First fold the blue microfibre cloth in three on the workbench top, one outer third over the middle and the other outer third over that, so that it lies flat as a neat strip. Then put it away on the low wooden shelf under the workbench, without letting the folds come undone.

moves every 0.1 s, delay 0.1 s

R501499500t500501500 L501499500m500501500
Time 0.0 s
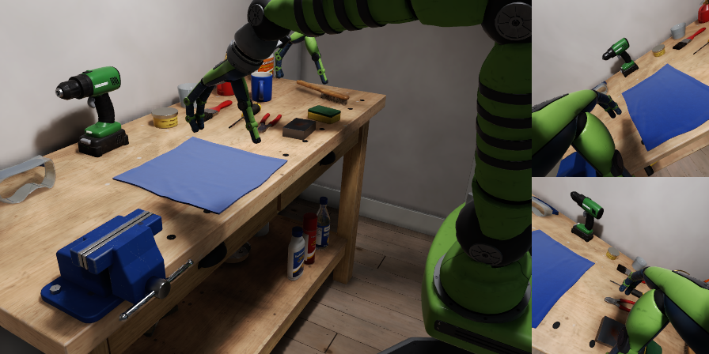C526 R527581579500600500414500550118t515472641i523610644m506610644e644511556 L483580472500600500586500450118t515527641i523390644m506390644e579512398

R498502494t500506502i500494500m500494500 L500502502t500495502i500506500m500506500
R493506484t500511502i500488500m500488500 L498506504t500489502i500512500m500512500
R486512472t500511504i500488500m500488500 L495512508t500489502i500512500m500512500
R481516462499500499500t500512501i500488500m500488500 L492516510499500499500t500491503i500512500m500512500
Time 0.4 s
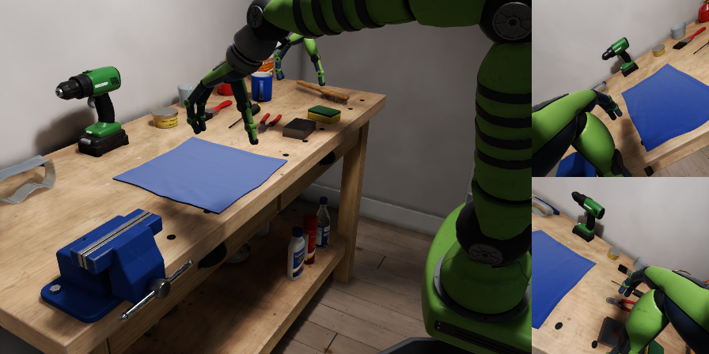C526 R526582576500600500414500550107t515480643i523602644m506602644e643511555 L483581472500600500586500450107t515520643i523398644m506398644e578512398

R477519455t500510500i500488500m500488500 L490520513t500491501i500512500m500512500
R476522452t500506498i500488500m500488500 L489522514t500491500i500512500m500512500
R476525451500499499500t500505499i500488500m500488500 L489525514500499499500t500495498i500512500m500512500
R477528453t500506501i500488500m500488500 L490528513t500498498i500512500m500512500
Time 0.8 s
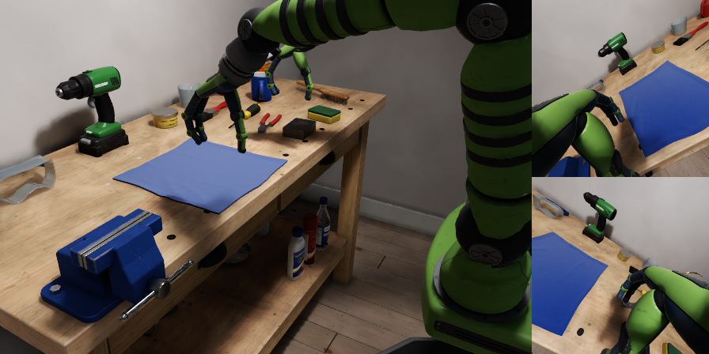C526 R518588561501600499414502550081t515491644i523587644m506587644e635512551 L479588477501600499586498450081t515509645i523413644m506413644e572512402

R479533457499499499500i500488500m500488500 L491533513500499499500i500512500m500512500
R481538462499500499500t500508499i500488500m500488500 L493539511t500492499i500512500m500512500
R485540469t500506500i500488500m500488500 L494540509499500500500t500489502i500512500m500512500
R489538475t500510501i500490500m500489500 L496538507t500488502i500510500m500510500
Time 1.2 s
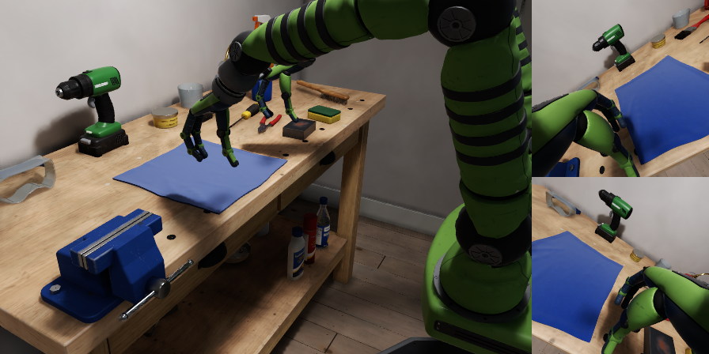C526 R511600547503600499413503550060t515497645i523572644m506572644e625514545 L476600481503600499587497450063t515506644i523428644m506428644e565514407

R493528484t500512502i500495500m500495500 L498527505500500500500t500488502i500505500m500505500
Rt500512501i500497500m500497500 L500515503t500488501i500503500m500503500
Rt500512501m500499500 Lt500488501
R501500500t500502500i500497499m500498499 L501501500500500500500t500492501
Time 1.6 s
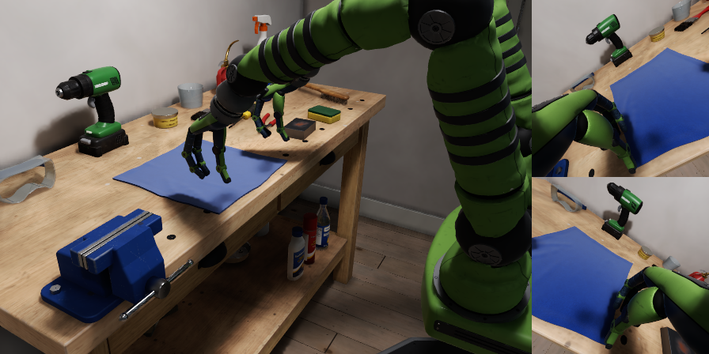C526 R508609542503600498413503550039t515510646i523564644m506565644e618516541 L475609482503600499587497450040t515491646i523436644m506436644e561515410

Rt500511501i499491497m500495498 Lt500494501i499506498m500503499
Rt499504500i500500501m500499500 L501499500t499498500i500501500m500501500
Rt500508501i500497500m500499500 Lt500497500i500502499
Rt500499499i501505501m500502501 Lt500489500i500504499m500503499
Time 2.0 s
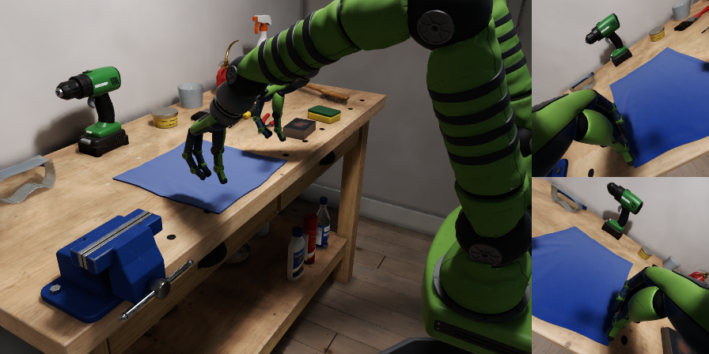C526 R508609542503600498413503550027t515519647i523560643m506562643e618516541 L475609482503600498587496450031t515484647i523439643m506438643e560515410

R502499500t500499500i500503500 L502498500t500499500i500499500m500499500
R502498500 L502497500t500501500i500497501
Lt500504500
Rm500501500
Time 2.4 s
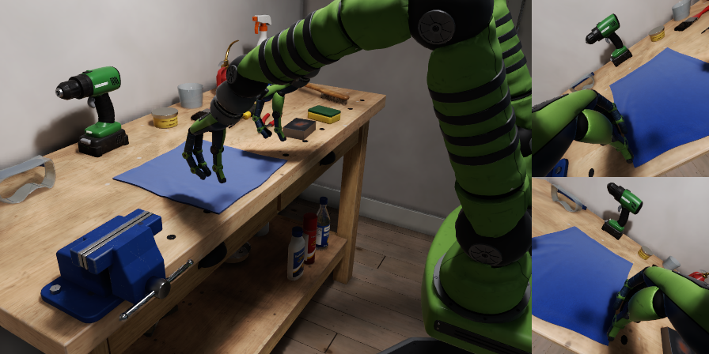C526 R508609542503600498413503550030t515519647i523563644m506563643e618516541 L475609482503600498587497450029t515481647i523438643m506437643e561515410

hold
hold
R501510500 L502510501
R501521500 L502521501
R501529500 L502529501
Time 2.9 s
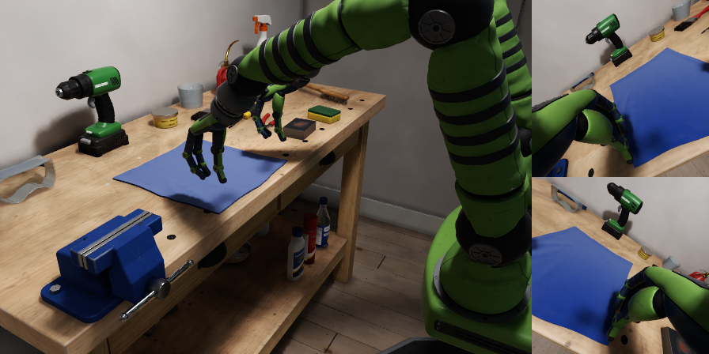C526 R508610542503600498413503550030t515519647i523563644m506564643e618516541 L475610482503600498587497450030t515481647i523437644m506437643e561515410

R501529500 L501529501
R502525499 L502526501
R502523499 L502523500
R501520499 L502519500
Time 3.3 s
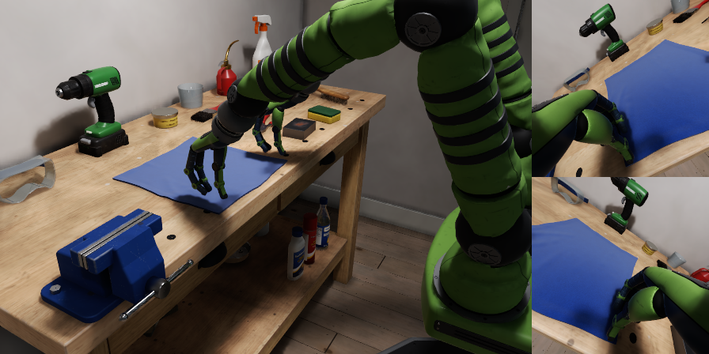C526 R508620542503600498413504550030t515519647i523563644m506564643e615517539 L475620482503600498587496450030t515481647i523437644m506437643e557516413

R501517500 L501516500
R501511500 L501511500
hold
hold
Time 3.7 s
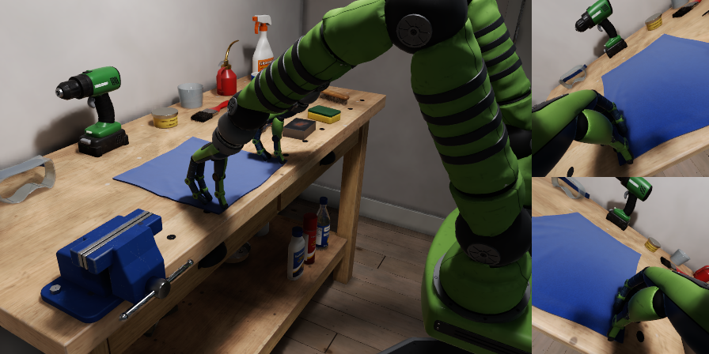C526 R508625542503600498413503550030t515518647i523563644m506564643e612519537 L475625482503600498587496450030t515481647i523437644m506437643e555517415

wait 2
R501500500 L501500500t500500499
R501501500t500500499 L501501500
R501502500 L501502500
R502502500
R502502500 L501502500t499502499
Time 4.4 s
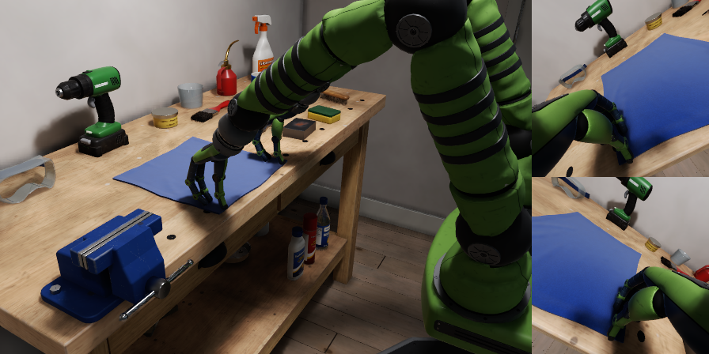C526 R508625542503600498413503550029t515519647i523564644m506564643e612519537 L475625482503600498587497450029t515480647i523437644m506436643e555517415

hold
R501503501t500498499 L501502500
hold
Rt500497499
L501502500t500503499
Li501499500
Rt499497500m500500501
Lt500503500m501500501
Rt499497500i501500501 Lt499504500
R502502500t500502500i501498500m500497500 Lt500498500i500502501m500502501
Rt500505500i500495500m500495500 Lt500495500i500504500m500505500
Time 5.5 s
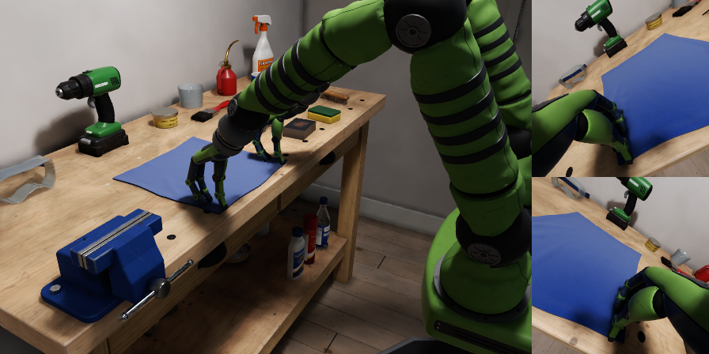C526 R508626542503600498413503550030t515518647i523563644m506563644e611519537 L475625483503600498587497451030t515482647i524437643m507437644e554517415

Ri500495500m500495500 Li499505500m500506500
Rt500505500i500495500m500495500 Lt500495500i500506500m500506500
Rt500505500i500495500m500495500 Lt500495500i500505500m500506500
Rt500505500i500495500m500495500 Lt500495500i500505500m500506500
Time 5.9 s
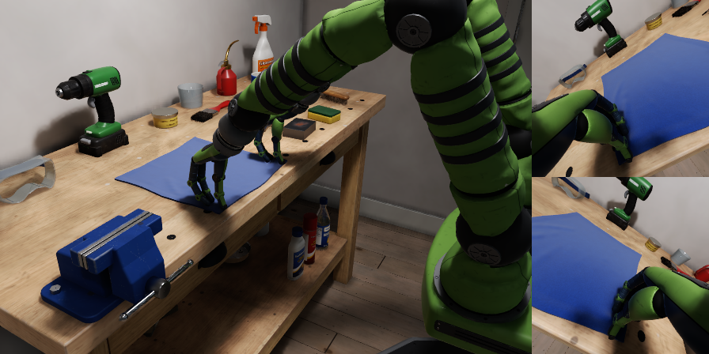C526 R508626542503600498413503550021t515521647i523557644m506557644e611519537 L475625483503600498587497450021t515479647i523443644m506443644e555517415

Rt500505500i500495500m500495500 Lt500495500i500505500m500506500
Rt500505500i500495500m500495500 Lt500495500i500505500m500506500
Rt500505500i500495500m500495500 Lt500495500i500505500m500506500
Rt500505500i500495500m500495500 Lt501495500i500505500m500506500
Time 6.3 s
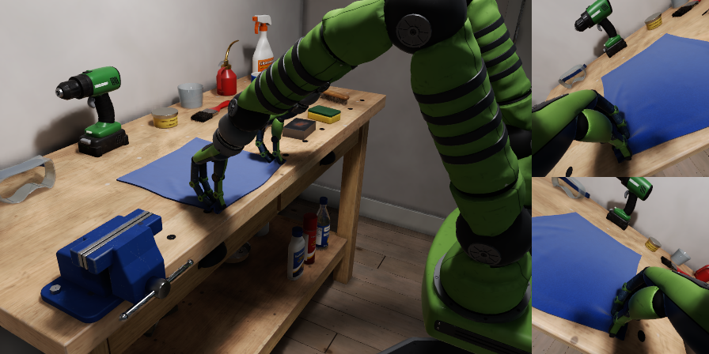C526 R509626542503600498413503550012t515524646i523551644m506551644e611519537 L475626483503600498587496450011t514476646i523449644m506451644e554517415

Rt500505500i500495500m500495500 Lt501500500i500505500m500506500
Rt500505500i500495500m500495500 Li500506500m500506499
Rt501500500i500495500m500494500 Li500506500
Ri500495500m500494500 Li499506499
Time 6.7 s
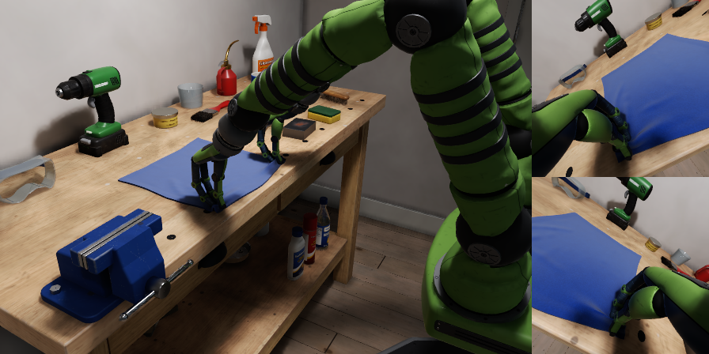C526 R508626541503600498413503550005t514525646i524545644m506546644e611519537 L475625483503600498587497450006t515477647i524454644m507456644e554517415

Rt501512500i498494497m500496498 Lt501488500i498506496m499505497
Rt501526498i496488493m499494495 Lt501475499i496512493m499508496
Rt502536496i494484490m499491493 Lt502465497i495515491m499510494
Lm499511494
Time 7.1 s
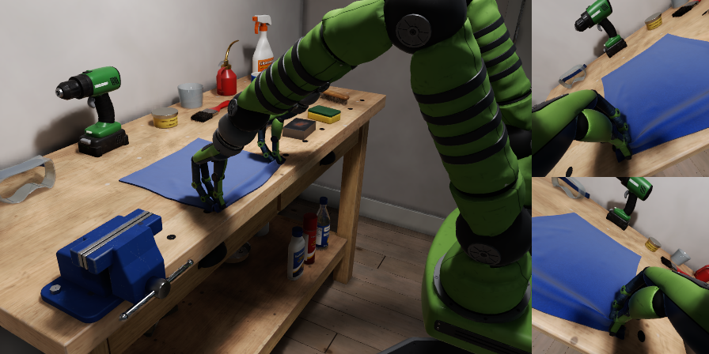C526 R508626542503600498413503550002t515526646i524543644m506544644e611519537 L475625482503600498587497450003t515475647i523458643m507458644e555517415

Rt502534496 Lt502466496
Rt503534496i492485492m499490495
hold
Li495516491
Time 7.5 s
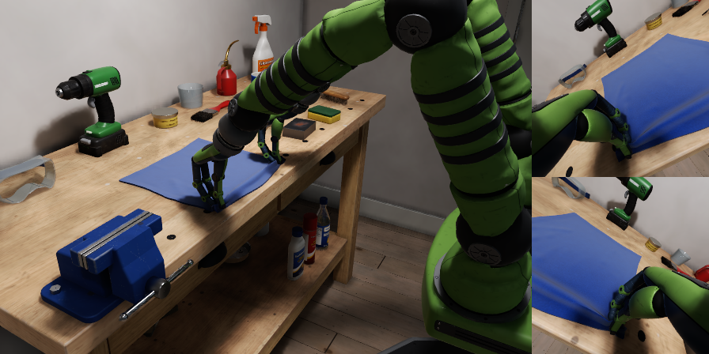C526 R508625541503600498413503550000t514528647i525542643m505544643e611519537 L475625482503600498587496450002t515474647i523458643m507458644e555517415

R501503502500500500500i494484491
Rt504534495
Li498517491
R507499498 L506498496
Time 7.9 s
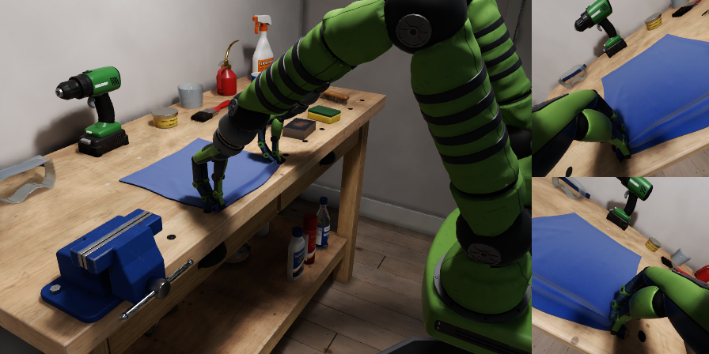C526 R508626541503600498413504550000t513528646i524542643m505544644e611519537 L475625483503600498587496450001t514474647i519457643m507458644e554517415

R516491491 L516491492
R527487484 L528486486
R536485478 L537485480499501501500t502466496i494515492m498512494
R535483479 L536482481
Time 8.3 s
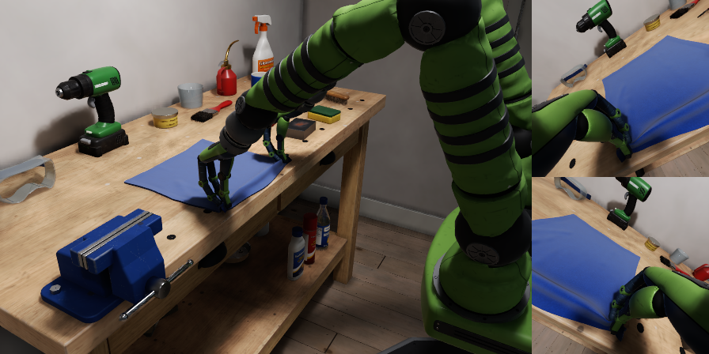C526 R513623538503600498413504550000t513528646i524542643m505544644e615517537 L480623480503600498587497450000t515474647i524459643m507458644e558516413

R525476486 L526476486
R507471497 L507471497
R487471508500500499500 L487471509
R472480517 L472480518
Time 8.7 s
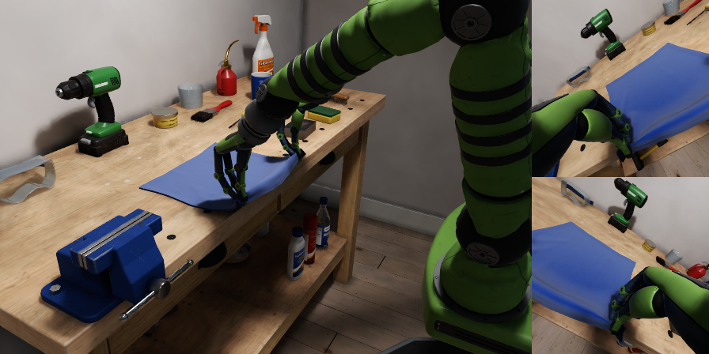C526 R520616534503600498413503550000t513528646i524542643m505544644e625513536 L488615476502600498586497450000t516474647i525459643m507458644e568513405

R463491522 L463491523
R462504524 L462503523
R463515522 L463514522
R468523520 L468523519
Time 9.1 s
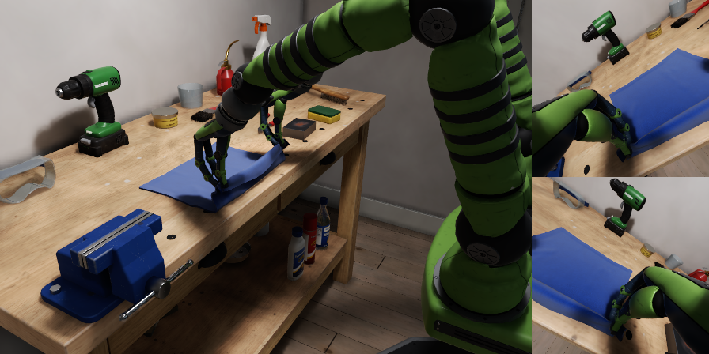C526 R508613541504600498413504550000t513528646i524542643m505544644e618516539 L476613483503600497586496450000t516474647i525459643m507458644e561515411

R475528516 L475528516
R483524511 L483524510
R492515506 L492514506
hold
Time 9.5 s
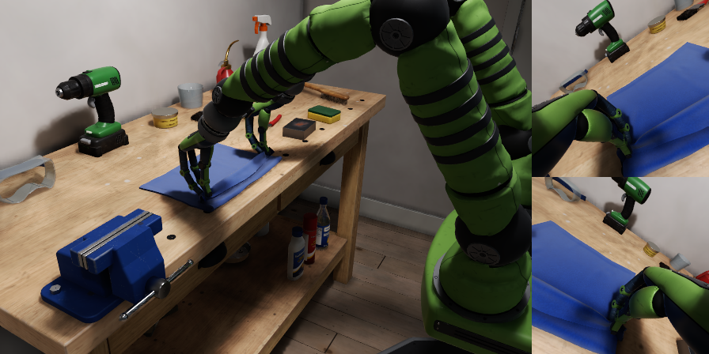C526 R500622546504600498413504550000t513528646i524542643m505544644e607521540 L467621488503600497586496450000t516474647i525459643m507458644e551519419

hold
L501500500
L501500500
hold
